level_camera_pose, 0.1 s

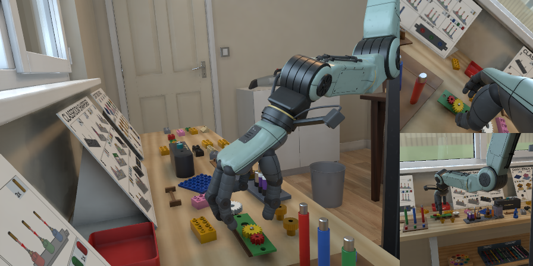R 62 266 511, -3 100 0, -97 -3 -23, 52, tips 20 20 149, 31 91 150, 8 92 150, -13 48 80. Base. Camera 325, -2 21 98, 100 9 0
R516566378497600500403497477052t500500500i500500500m500500500r500500500 B500500500

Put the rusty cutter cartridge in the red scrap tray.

R516564378497600500403498477052t500499500r500500499
